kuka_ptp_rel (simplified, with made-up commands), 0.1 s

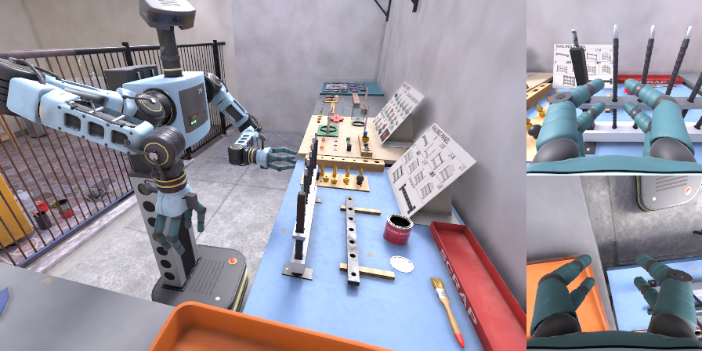R joints 43 126 -58 129 105 -67 -71, 272 -459 221, 0 1 -100, 18 98 1, 59, tips 19 -38 131, 19 37 131, -19 37 131, -19 -37 131. L joints 37 24 -88 115 128 86 -2, 470 6 217, 100 -5 -1, -5 -100 0, 26, tips 19 21 131, 19 -21 131, -19 -21 131, -19 21 132. Torso joints 692. Base. Camera 557 -865 618, -20 86 -47, 98 21 -3

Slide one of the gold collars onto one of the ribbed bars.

R: PTP_REL {A1 0.04, A2 0.08, A3 -0.01, A4 0.09, A5 0.01, A6 0.02, A7 0.01}
R: GRIP(59.2)
L: PTP_REL {A1 -0.02, A2 0.04, A3 -0.01, A4 0.07, A5 -0.04, A6 0.02, A7 0.00}
L: GRIP(26.2)
SET_base({forward 0.0, left 0.9, turn_left -0.35})
